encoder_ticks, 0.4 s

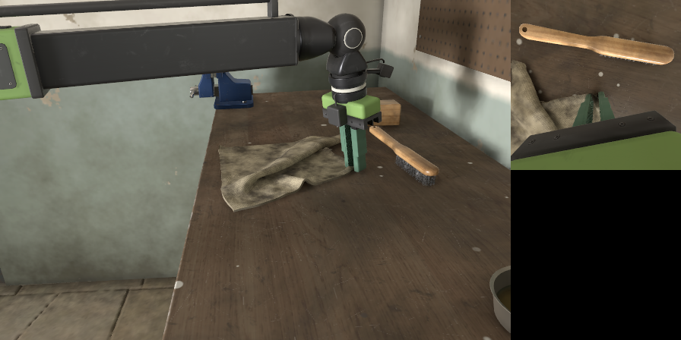R joints -15 369 3 -80 -17, 948 249 896, 15 9 -98, 52 -86 0, 15. Torso joints 649. Camera 737 -536 1227, 1 92 -39, 100 -3 -4
1881,369,2082,1133,1858,15,649

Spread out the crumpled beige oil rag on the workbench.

1873,367,2078,1133,1866,6,649
